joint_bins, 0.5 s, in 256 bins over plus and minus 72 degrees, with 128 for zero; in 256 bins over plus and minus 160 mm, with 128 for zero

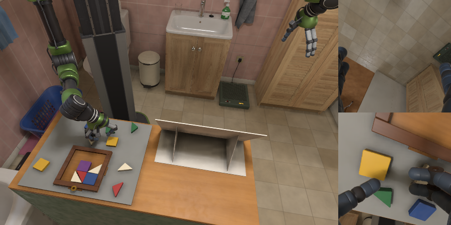R joints -3 2 98 38 -93 101, 481 -137 65, 1 -2 -100, -7 -100 2, 35, tips 0 -27 130, 12 26 131, -12 26 131. L joints 45 90 1 -29 -110 -48, 546 752 415, 10 10 -99, -99 0 -10, 126, tips 0 75 145, 12 -74 147, -12 -74 147. Torso joints 781. Base. Camera 1108 -77 897, -60 26 -75, 36 93 3

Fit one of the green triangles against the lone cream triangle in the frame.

121 123 129 126 109 98 72 128 128 128 128 128 128 128 128 128 128 128 129 128 128 128 255 128 128 128 128 128 128 128 128 128 128 128 128 128
